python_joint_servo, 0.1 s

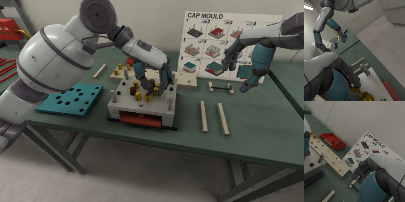R joints 134 71 -77 138 -110 79 -120, 605 -218 193, 12 2 -99, 98 15 12, 70, tips 22 13 153, 33 103 155, 9 103 154. L joints 95 36 -42 115 98 -84 -27, 615 15 122, 1 -15 -99, 11 98 -14, 8, tips 21 -42 153, 34 -70 155, 9 -70 154. Torso joints 280. Base. Camera 260 5 412, 71 4 -70, 6 -100 0
right.servo_j([2.347, 1.238, -1.350, 2.413, -1.927, 1.379, -2.086])
right.gripper.move(0.070)
right.move_thumb(0.022, 0.013, 0.153)
right.move_index(0.033, 0.103, 0.155)
right.move_middle(0.009, 0.103, 0.154)
left.servo_j([1.652, 0.627, -0.727, 2.010, 1.703, -1.474, -0.470])
left.gripper.move(0.008)
left.move_thumb(0.021, -0.042, 0.153)
left.move_index(0.034, -0.070, 0.155)
left.move_middle(0.009, -0.070, 0.154)
torso.move(0.280)
base.move(0.000, 0.000, 0.000)

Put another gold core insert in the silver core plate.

right.move_index(0.033, 0.104, 0.155)
right.move_middle(0.009, 0.104, 0.154)
left.servo_j([1.652, 0.627, -0.727, 2.012, 1.703, -1.473, -0.470])
left.gripper.move(0.000)
left.move_thumb(0.023, -0.056, 0.149)
left.move_index(0.032, -0.063, 0.152)
left.move_middle(0.008, -0.065, 0.152)
